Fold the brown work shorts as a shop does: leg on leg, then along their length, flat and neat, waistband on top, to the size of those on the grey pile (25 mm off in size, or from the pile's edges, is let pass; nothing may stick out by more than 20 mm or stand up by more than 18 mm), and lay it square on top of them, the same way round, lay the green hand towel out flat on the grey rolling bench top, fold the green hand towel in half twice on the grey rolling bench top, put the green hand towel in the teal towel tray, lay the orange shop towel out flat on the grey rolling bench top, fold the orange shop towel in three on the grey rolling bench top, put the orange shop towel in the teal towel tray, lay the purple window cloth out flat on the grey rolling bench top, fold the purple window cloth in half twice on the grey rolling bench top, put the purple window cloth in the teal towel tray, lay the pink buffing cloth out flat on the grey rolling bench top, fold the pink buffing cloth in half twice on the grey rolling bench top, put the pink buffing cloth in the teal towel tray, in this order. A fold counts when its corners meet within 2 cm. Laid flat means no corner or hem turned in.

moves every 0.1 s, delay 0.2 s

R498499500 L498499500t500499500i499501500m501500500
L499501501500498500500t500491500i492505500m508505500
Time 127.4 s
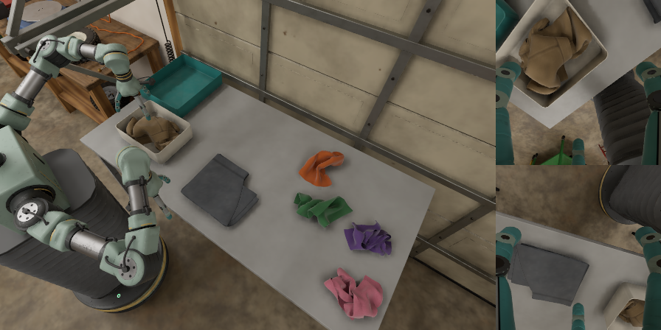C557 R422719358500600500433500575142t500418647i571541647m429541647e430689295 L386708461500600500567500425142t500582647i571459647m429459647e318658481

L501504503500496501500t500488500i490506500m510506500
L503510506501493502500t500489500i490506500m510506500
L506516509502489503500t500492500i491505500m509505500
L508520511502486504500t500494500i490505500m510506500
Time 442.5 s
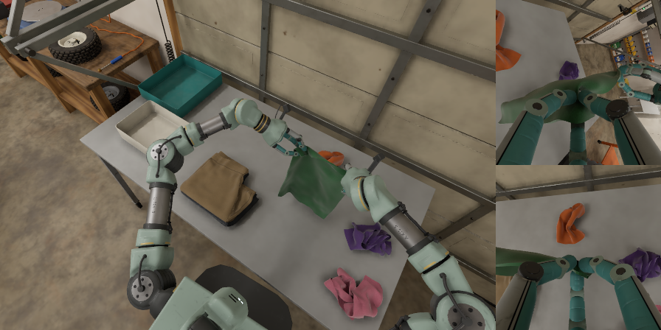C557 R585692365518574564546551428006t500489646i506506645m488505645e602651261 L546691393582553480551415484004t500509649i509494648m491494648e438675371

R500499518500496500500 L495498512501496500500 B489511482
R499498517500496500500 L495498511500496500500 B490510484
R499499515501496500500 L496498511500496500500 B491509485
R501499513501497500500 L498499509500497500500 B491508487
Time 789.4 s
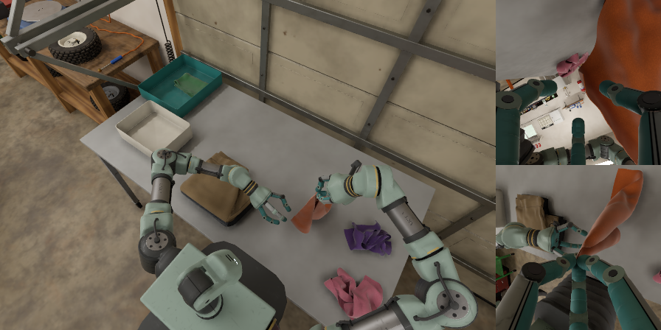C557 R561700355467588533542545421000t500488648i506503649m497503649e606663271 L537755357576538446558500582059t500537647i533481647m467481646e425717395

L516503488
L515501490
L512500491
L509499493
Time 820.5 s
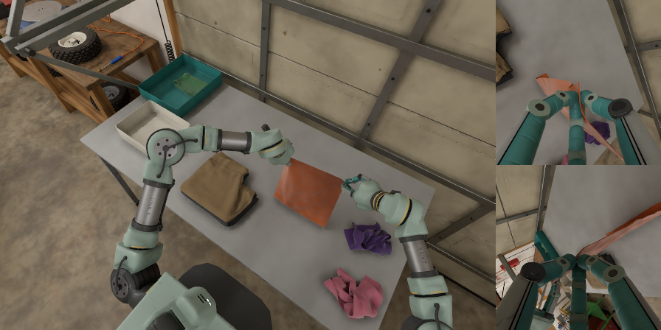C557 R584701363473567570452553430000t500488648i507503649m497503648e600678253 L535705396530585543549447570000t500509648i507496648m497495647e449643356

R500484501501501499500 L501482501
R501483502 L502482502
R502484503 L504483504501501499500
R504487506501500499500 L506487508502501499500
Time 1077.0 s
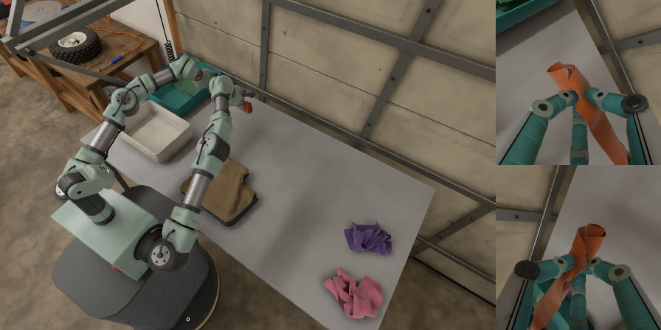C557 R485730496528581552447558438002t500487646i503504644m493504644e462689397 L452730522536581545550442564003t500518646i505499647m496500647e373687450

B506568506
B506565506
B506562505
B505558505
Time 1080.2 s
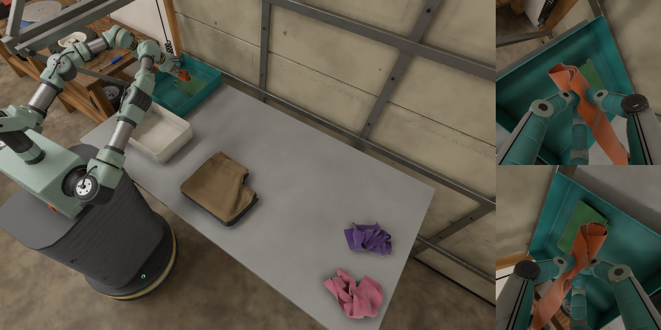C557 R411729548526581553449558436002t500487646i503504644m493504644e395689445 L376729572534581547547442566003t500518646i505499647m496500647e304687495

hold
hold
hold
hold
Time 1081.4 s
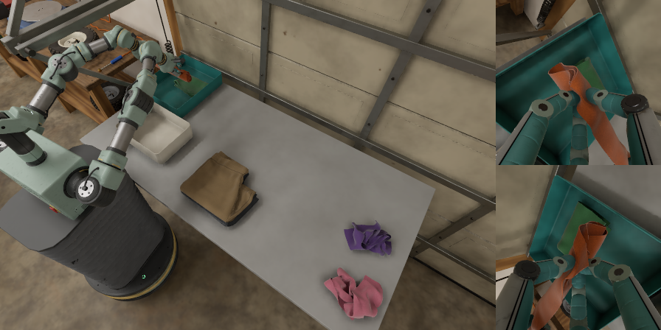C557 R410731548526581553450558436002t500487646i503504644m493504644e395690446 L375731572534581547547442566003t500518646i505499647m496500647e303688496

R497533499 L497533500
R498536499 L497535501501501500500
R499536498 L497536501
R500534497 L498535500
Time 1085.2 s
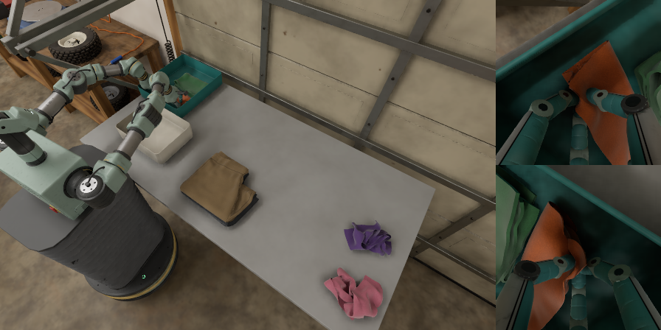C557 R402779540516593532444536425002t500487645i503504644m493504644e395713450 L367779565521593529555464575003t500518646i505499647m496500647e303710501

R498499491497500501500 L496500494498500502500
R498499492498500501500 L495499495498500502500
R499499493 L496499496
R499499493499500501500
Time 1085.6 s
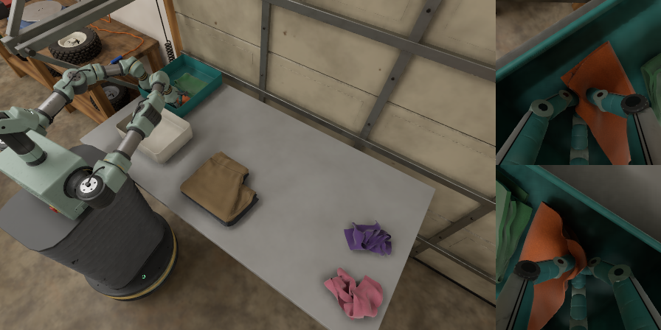C557 R401779538515595529444532424001t500487645i503504644m493504644e395713450 L366780564519595526556467576003t500518646i505499647m496500647e303710500

L498499497
hold
L498498498500499500500
L499498498
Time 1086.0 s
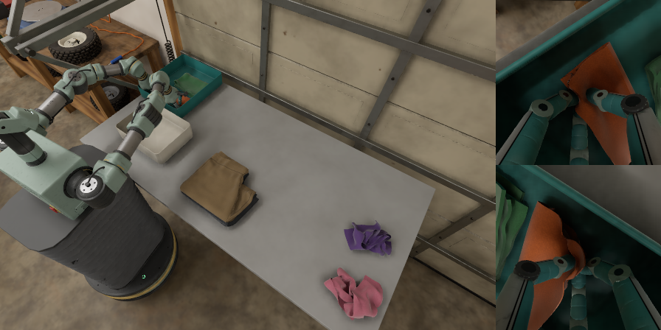C557 R401779537514595528444531423001t500487645i503504644m493504644e396713450 L366780563519595525556468576003t500518646i505499647m496500647e303710501

hold
hold
Li487505492
Rt500502499i500498499m501499499 Lt500496498i494501495m507502495
R500498497t500495500i510504501m493504501 L499498497t500502499i506494498m494494498
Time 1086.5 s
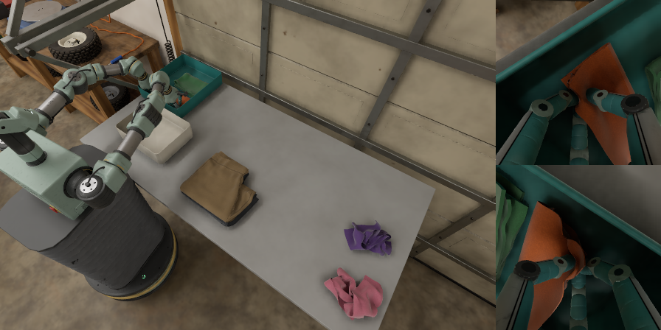C557 R401779537514595528444531423002t500487645i503504644m493504644e396713450 L366780563519595525556469577003t500518646i505499647m496500647e303710500

Rt500489501i517508502m487507502 Lt500506500i515490499m484489499
Rt500489501i518508503m486508503 Lt500507501i516490500m483489500
Ri511506502m490505502 Li512493501
Ri505502501m496502501 Lt500502501m494496501
hold
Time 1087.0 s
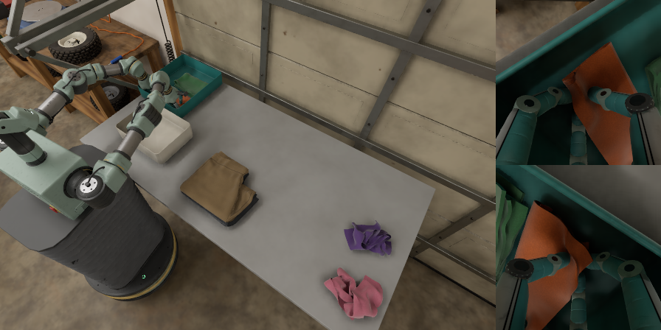C557 R401779537514595528444531423028t500477646i519511646m481511646e396713450 L366780563519595525556469577027t500524646i518490646m482490646e303710501

hold
Lt500499500
R500497497t500501500 L500497497
L499497497
hold
R499497496 L498497497
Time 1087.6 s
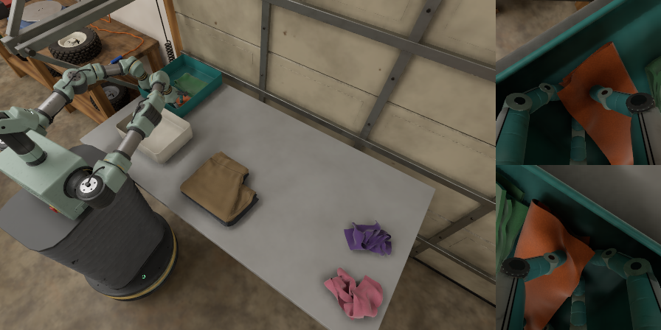C557 R401779537514595528444531423033t500476646i521512646m479512647e395713450 L366779563519595525556469577033t500524647i522488646m479487647e303709501

hold
hold
hold
R500496497 L499497497
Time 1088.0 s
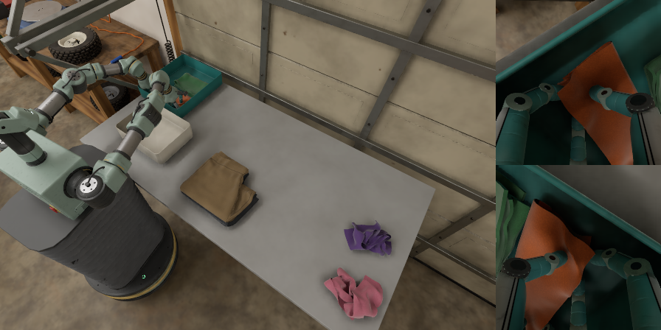C557 R401779537514595528444531423032t500476646i521512646m479512647e396712450 L365779563519595525556468577033t500524647i522488646m479487647e303709501

R500494497 L499494497
R499490496 L499490497
R498488495500501501500 L499487496500501501500
R497485495 L499485497
R497483496 L499483497
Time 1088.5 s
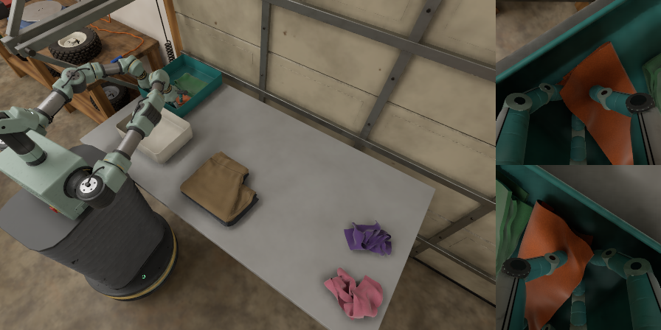C557 R401777537514595528444531423032t500476646i521512646m479512647e396711450 L365777563519595525556469577033t500524647i522488646m479487647e302707501

R499482497 L499482498500500499500
R501483497 L499482498
R501484497501500499500 L499482498501500499500
R501483497 L500481498
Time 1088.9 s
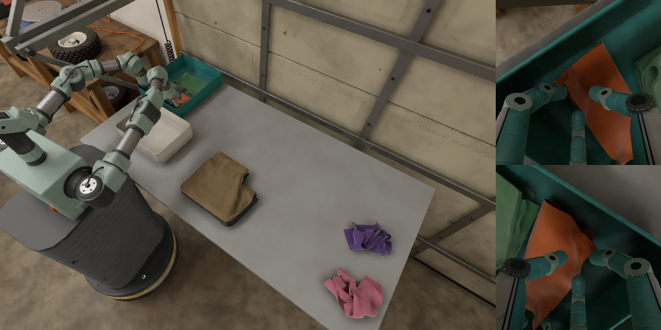C557 R401771537513595528443530424032t500476646i521512646m479512647e396707449 L365772563519595525556469576033t500524647i522488646m479487647e302704500

R501482497 L501481498
R502481497501500499500 L501481499501500499500
R501482498 L501482499
R501485498 L499484499
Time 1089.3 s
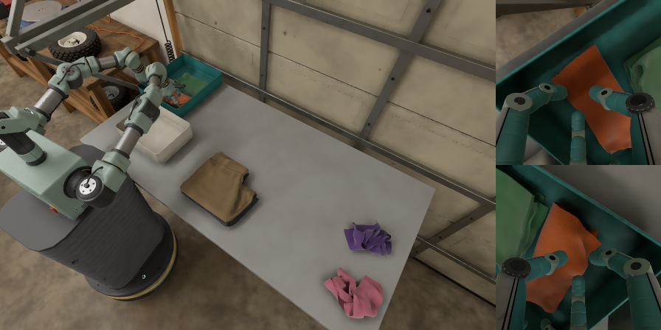C557 R401765537514595529443532424032t500476646i521512646m479512647e396704449 L365765563519595526556468576033t500524647i522488646m479487647e302701500

R500488498501500500500 L499488499501500500500
R500491498 L499491499
R500494498
hold
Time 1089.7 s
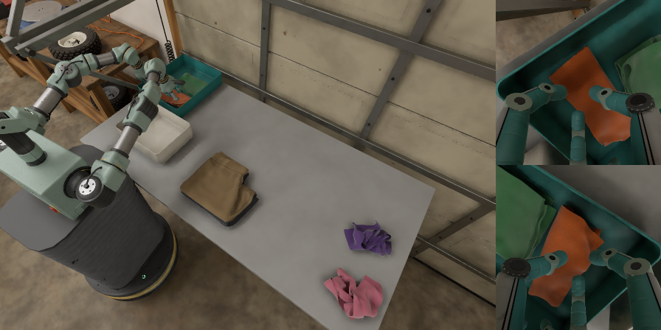C557 R401761538515594530443533424032t500476646i521512646m479512647e395702449 L366761564520594527556467576033t500524647i522488646m479487647e301699500

L499498497
hold
hold
hold
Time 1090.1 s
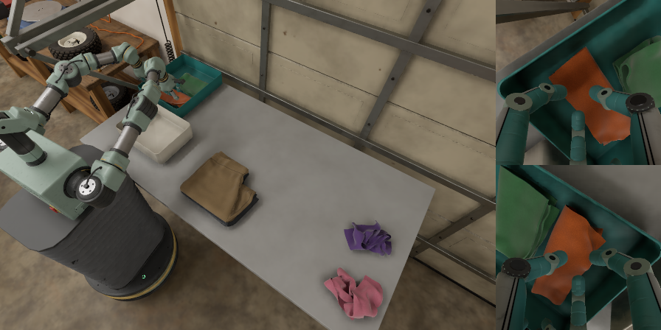C557 R401760538515594530443533425032t500476646i521512646m479512647e394702449 L366760564520594527556466576033t500524647i522488646m479487647e302698499

hold
hold
R499498495
hold
R500498496
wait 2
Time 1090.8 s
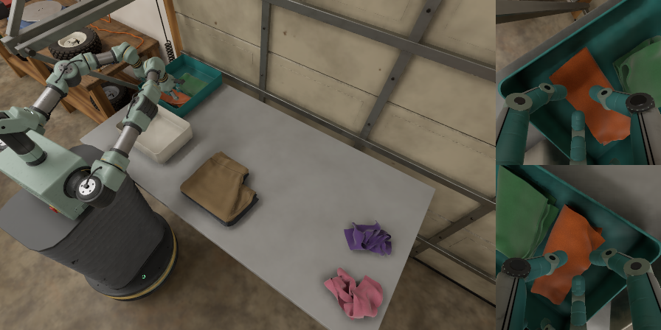C557 R401760538515594530443533425032t500476646i521512646m479512647e395701449 L365760564520594527556466576033t500524647i522488646m479487647e301698499

hold
R502500499501500499500t500494500i505503500m495503500
R504501502502500499500
R507504506504500498500
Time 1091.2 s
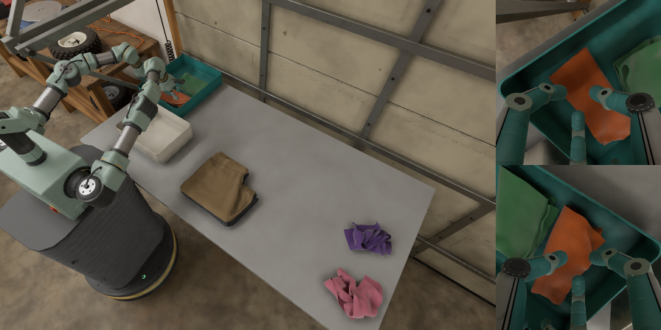C557 R401760538515594530443533425034t500475646i522512647m478512647e395702449 L365760564520594527556466576033t500524647i522488646m479487647e301698499

R508506510505500498500
R509509512506499497500
R510511513507499496500
R510514512509500495500
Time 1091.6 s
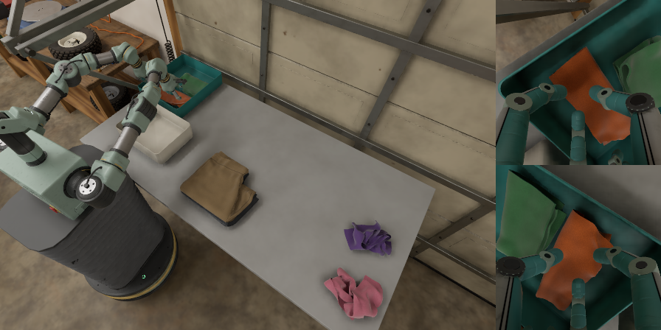C557 R404762543517592535444538426044t500470646i526515647m474515647e391707451 L366760564520594527556466576033t500524647i522488646m479487647e301698499

R509516509510500495500
R506516503508500496500
R503515499506500497500
R500514496504500498500
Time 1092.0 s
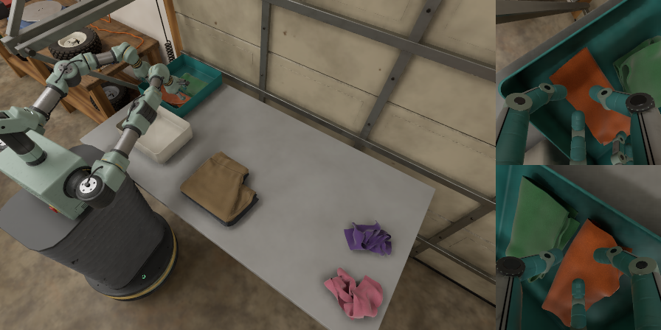C557 R408768548522587544447549431044t500470646i526515647m474515647e393711450 L365760564520594527556466576033t500524647i522488646m479487647e301698499

R500513496504500499500
R498512495
R498510496502500499500
R498508496
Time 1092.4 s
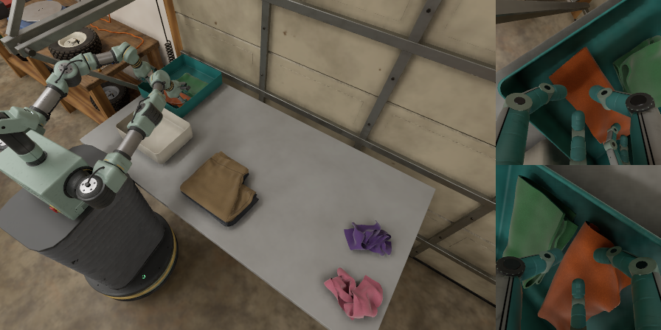C557 R408773548524584548448553433044t500470646i526515647m474515647e397711449 L365760564520594527556466576033t500524647i522488646m479487647e301698499

R500506496
R500506496
R500507496
R500507496
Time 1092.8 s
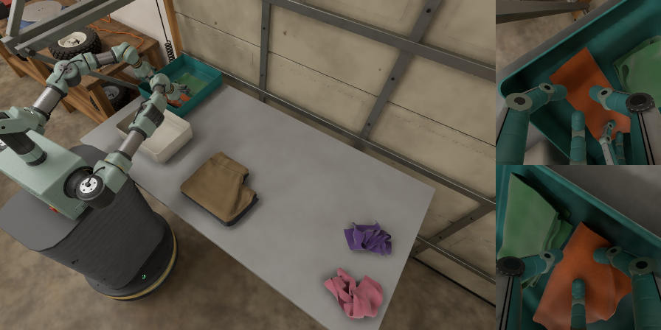C557 R408776548524584549448554434044t500470646i526515646m474515647e399713449 L365760564520594527556466576033t500524647i522488646m479487647e301698499

R499506496i501501500
R499504495
hold
R499501496i502504502
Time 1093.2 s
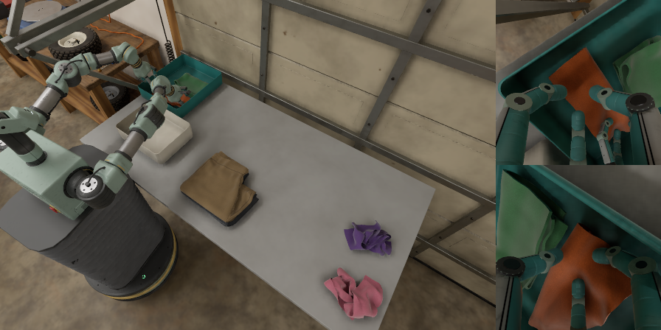C557 R408779547524584549448554434043t500470646i525512645m474515647e399714449 L365760564520594527556466576033t500524647i522488646m479487647e301698499

Ri502505502
Ri503506502
hold
Ri503507502
Ri503508502
R499497497i504508503
R499494497i504509503
R500488497
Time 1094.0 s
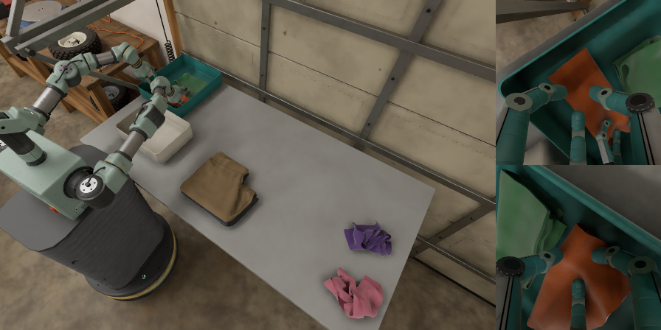C557 R407779547525584549449554434043t500470646i525513646m474515647e399714449 L365760564520594527556466576033t500524647i522488646m479487647e301698499

R502484497500500501500i504507501
R502479497499500501500
R500477496498500502500i500498499
R498476495496500502500i498495499
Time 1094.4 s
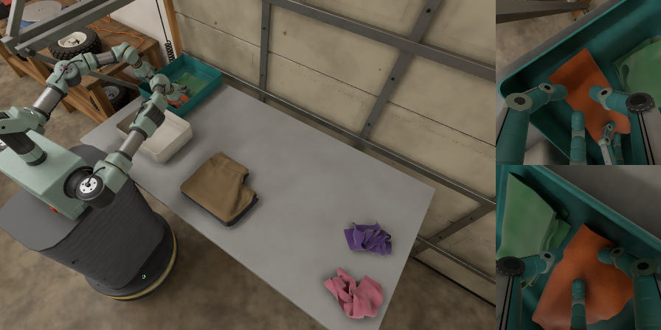C557 R408774547524584549448553433048t500470646i529521648m474515647e400711448 L366760564520594527556466576033t500524647i522488646m479487647e301698499

R496476493496500503500i497495499
R494478491495500503500
R493478490495500502500i499498499
R493480489495500502500
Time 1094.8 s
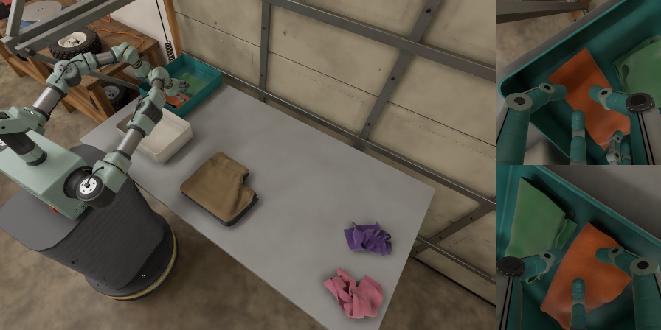C557 R407766545521587544446548431045t500470646i527516647m474515647e398707449 L365760564520594527556466576033t500524647i522488646m479487647e301698499

R494483489496500502500
R496486490497500502500
R497490492
R498494494
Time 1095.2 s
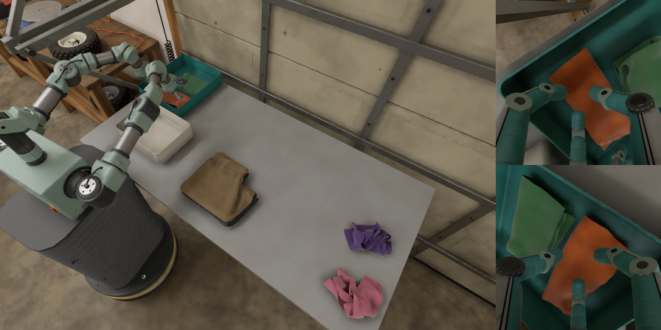C557 R405760543519590539445543428044t500470646i526515646m474515647e397702448 L365760564520594527556466576033t500524647i522488646m479487647e301698499

hold
hold
hold
R501501500t500491500i507504500m492504500
R502502503502500499500t500489500i509505500m491505500
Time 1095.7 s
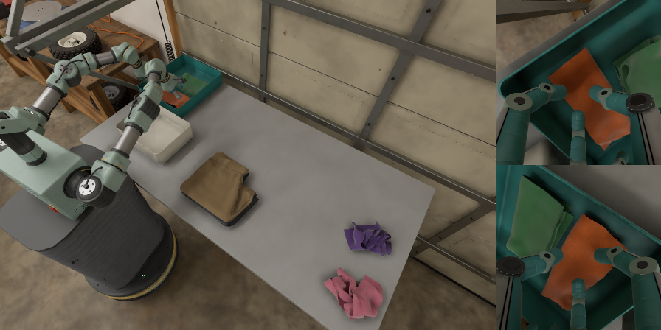C557 R404759542519590539445542428044t500470646i526515646m474515647e397701448 L365760564520594527556466576033t500524647i522488646m479487647e301698499

R503505508504500497500
R505507511506500496500
R506511513508500495500
R507513513509500494500
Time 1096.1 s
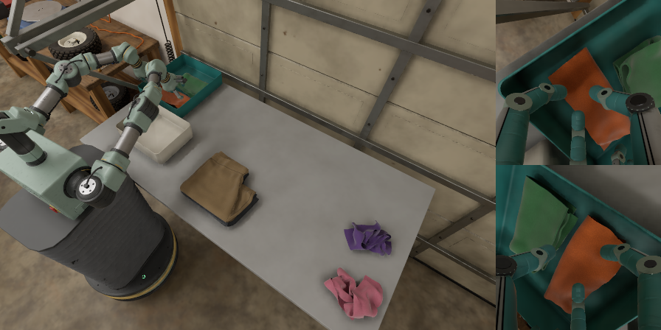C557 R405761546521588542446546429064t500460646i535520646m466520647e394705450 L365760564520594527556466576033t500524647i522488646m479487647e301698499

R506515510510500494500
R504515506509500494500
R503515502508500495500
R502515500506500497500
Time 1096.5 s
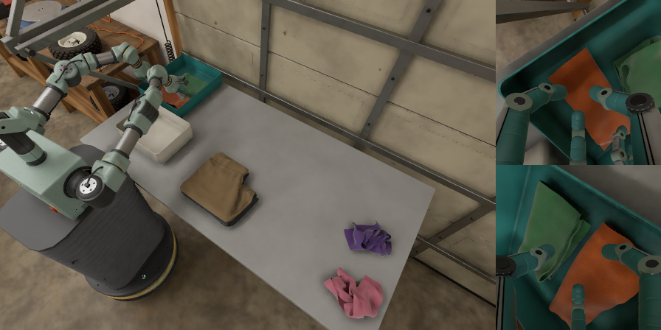C557 R408766551527581551450558435065t500459646i535520646m465520647e395709450 L365760564520594527556466576033t500524647i522488646m479487647e301698499

R502514498505500498500
R500512497504500498500
R499509496
R498507497
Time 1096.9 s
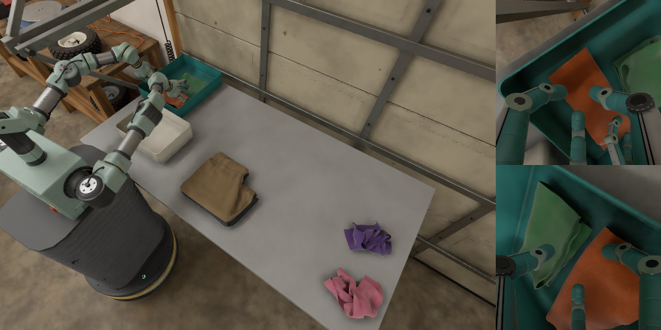C557 R409771552530577556452563439065t500459646i535520646m465520647e397711449 L365760564520594527556466576033t500524647i522488646m479487647e301698499

R499505497
R499505497
R499505497
R500505497
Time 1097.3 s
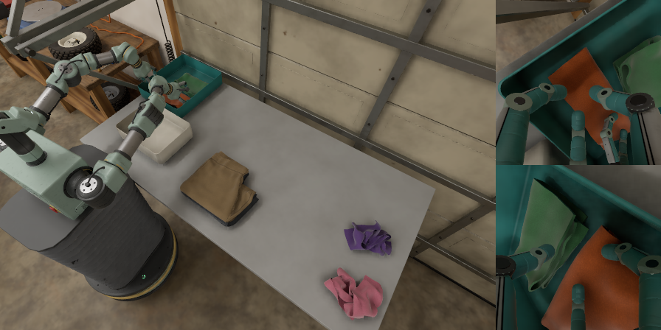C557 R408775552530576557453564440065t500459646i535520646m465520647e398713449 L365760564520594527556466576033t500524647i522488646m479487647e301698499

R499504497
R500502496
hold
Ri500501501
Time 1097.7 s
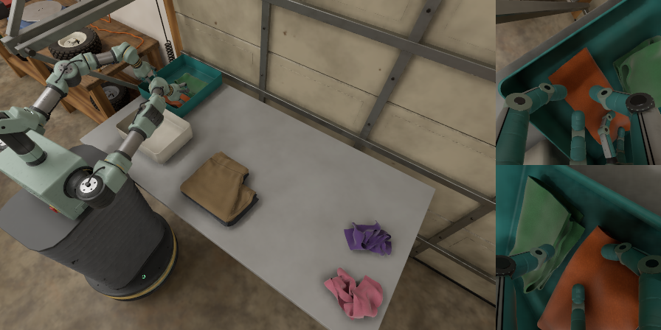C557 R408777552530576557453564440065t500459646i535519646m465520647e398714449 L365760564520594527556466576033t500524647i522488646m479487647e301698499

Ri500502501
hold
Ri501503500
hold
R500499498501500500500
R501499500
R502499501502500500500i501503501
R503498502i502503501
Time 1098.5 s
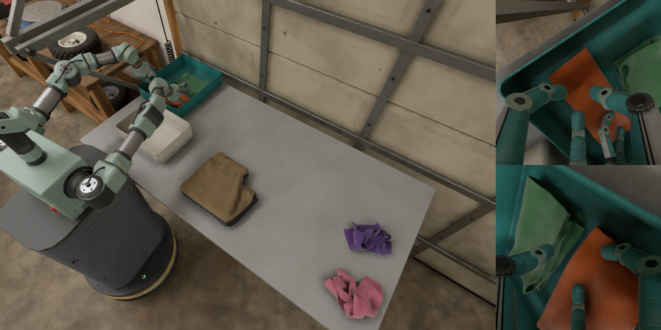C557 R408777552531576558453565440064t500459646i535520646m465520647e398714449 L365760564520594527556466576033t500524647i522488646m479487647e301698499

R505498503502501499500
R505499504502501499500
R505500503
R505500502502500499500
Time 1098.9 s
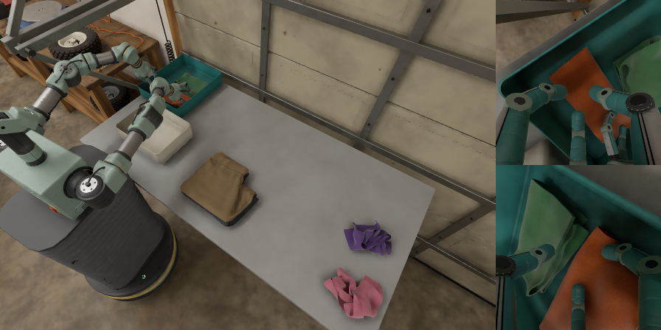C557 R410777554532574559453566442065t500459646i535521647m465520647e395716450 L365760564520594527556466576033t500524647i522488646m479487647e301698499

R504499501
R503499501502500500500
hold
hold
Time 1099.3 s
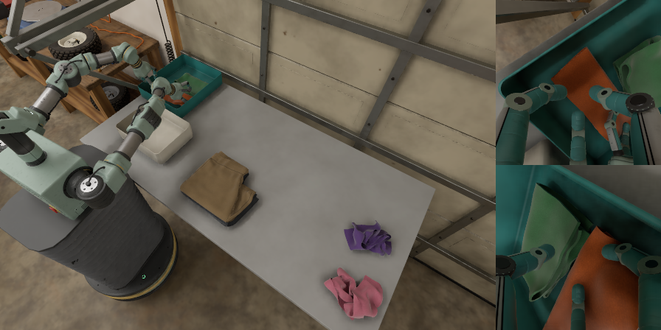C557 R411776556532573560453567443065t500459646i535521647m465520647e393719451 L365760564520594527556466576033t500524647i522488646m479487647e301698499

hold
R500496496
R500492496500500500500i501502500
R500486495
R499481494499499501500i501500500
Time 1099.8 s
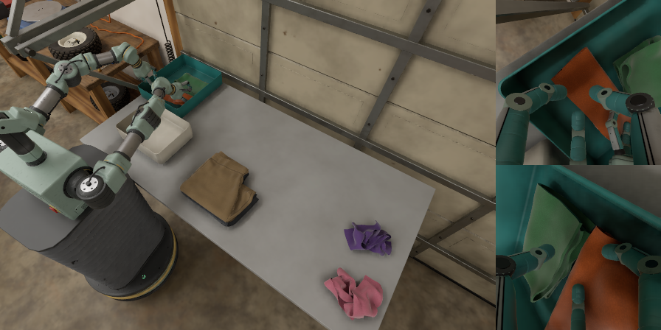C557 R412776556532573560453567443066t500459646i536521647m465520647e393718451 L365760564520594527556466576033t500524647i522488646m479487647e301698499

R498477492497499502500i500499500
R497475490495499503500i499498500
R494475489494499504500
R493475488493500504500
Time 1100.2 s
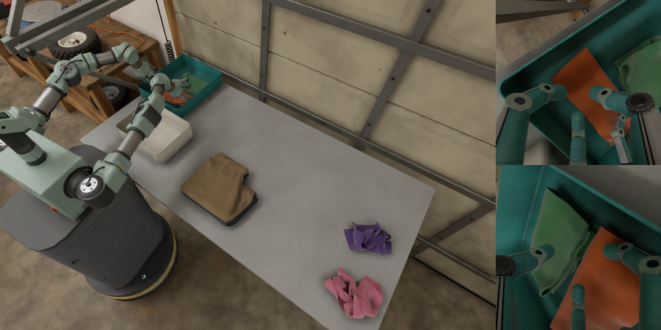C557 R411769555530576558452565440066t500459646i536521647m465520647e395713450 L366760564520594527556466576033t500524647i522488646m479487647e301698499

R492477487493500505500
R491478487493500505500
R491481486494500504500
R492483487494500504500
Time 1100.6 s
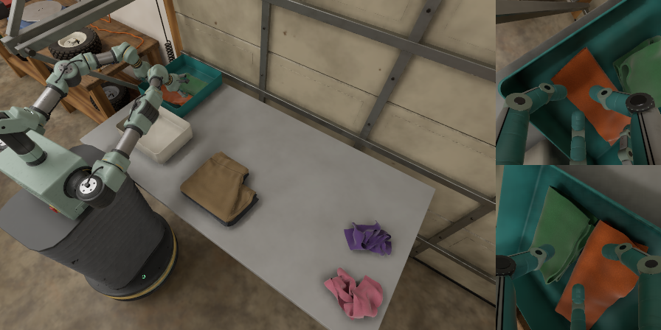C557 R408761551526582551449556435065t500459646i535520647m465520647e393708450 L365760564520594527556466576033t500524647i522488646m479487647e301698499

R492487487
R494490489497500502500
hold
hold
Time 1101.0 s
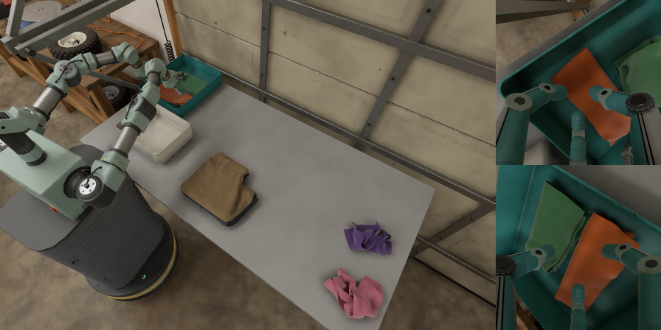C557 R406757549523586546447551432065t500459646i535520647m465520647e392705450 L365760564520594527556466576033t500524647i522488646m479487647e301698499

hold
R501500496t500504500i496498500m504498500 L503499499501500499500t500505500i503498500m497498500
R502501497t500511500i491495500m505498500 L507499501502500498500t500506500i505497500m495497500
R504502498501500499500t500510500i495497500m505497500 L512500503503500498500
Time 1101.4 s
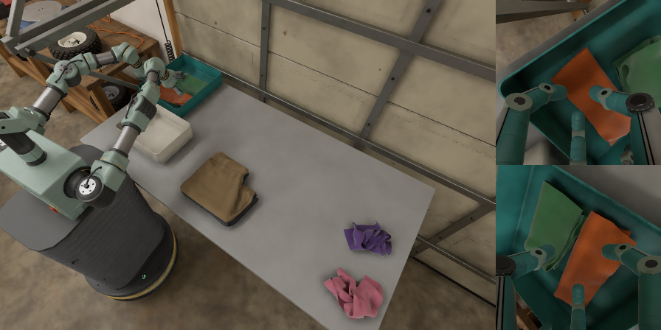C557 R405756548522586545447550431064t500460646i535520647m466520647e393703450 L366760564520594527556466576034t500525647i522488646m478487647e301698499

R505503500502500498500t500505500i495497500m505497500 L516500505505499497500
R507504501503500497500t500502500i497498500m505497500 L519502506506499496500
R508505502504500497500t500503499i494497498m504497498 L521503506506500495500
R508506502504500497500t500501500i498499500m502499500 L522504507507500495500
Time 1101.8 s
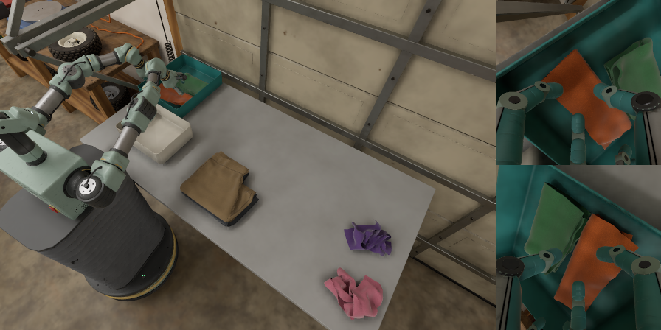C557 R407757549524585546448552432049t500469646i528516647m471517647e393704450 L370760566523592531554461575044t500530647i526485646m474485647e305700499

R508508503504500496500 L523505507508500494500
R508510504504501496500 L522508506509499494500
R506512504505501495500 L519509505510499493500
R505512503505501495500 L515511502509500494500
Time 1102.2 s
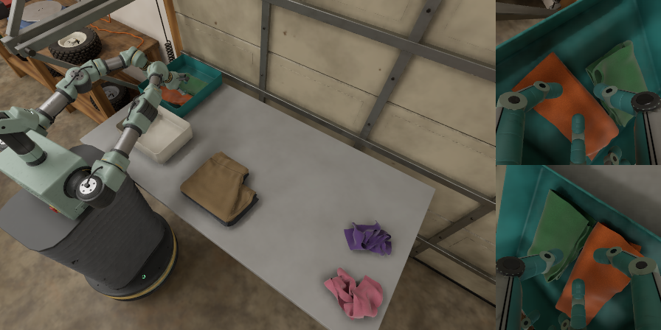C557 R410760551527582550450557434044t500470646i526515647m474515647e393707450 L379762570529588539552452571045t500530647i526485646m474485647e311705497

R504512501505500496500 L510510500507500494500
R504511499505500497500 L508512499506500496500
R503512498505500497500 L506512498505500496500
R503513498504500497500 L504514498505500496500
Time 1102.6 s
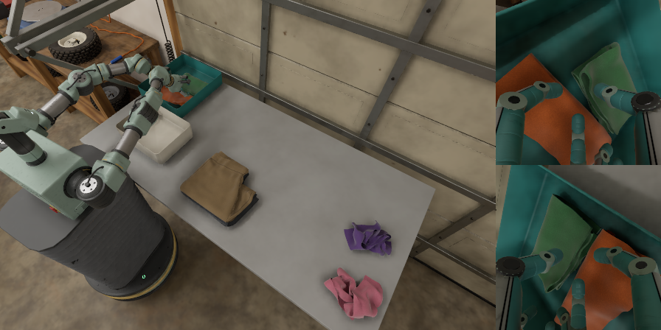C557 R412765554532577555453564439044t500470646i526515647m474515647e393712451 L385767572535580548547441565045t500530647i526485646m474485647e311709497

R502513498504500497500 L502513497505500496500
R500511497503500498500 L500512497
R500508496 L500510497
R500506497 L500508497501500499500
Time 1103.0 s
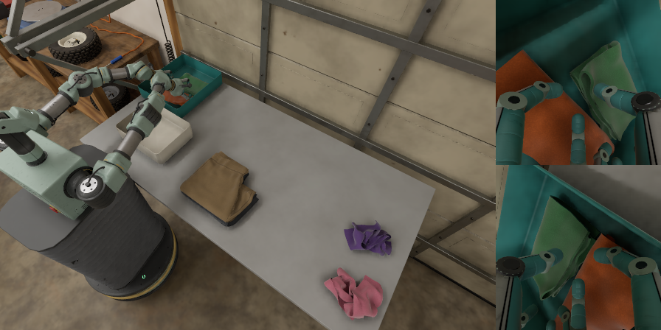C557 R414771555535573559455568442044t500470646i526515647m474515647e396714450 L387772573538576553544435562045t500530647i526485646m474485647e309712498

R500506497 L500507497
R499506497 L499506497
R498506497 L499506498
R499505497 L499505497
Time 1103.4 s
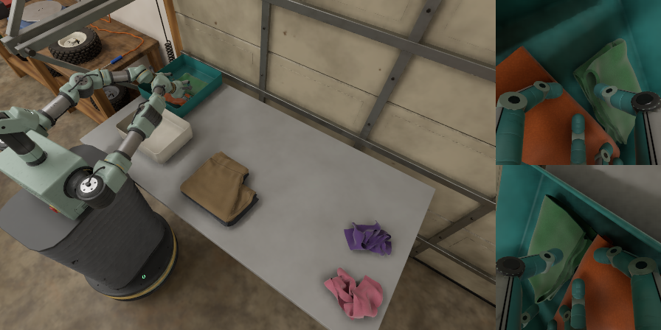C557 R414773555535573559455569442044t500470646i526515647m474515647e395716450 L387776573539575553544434561045t500530647i526485646m474485647e309714498

R499504497 L500505497
R500503496 L499503497
R499502496 L499502497
R500501496 L498500498
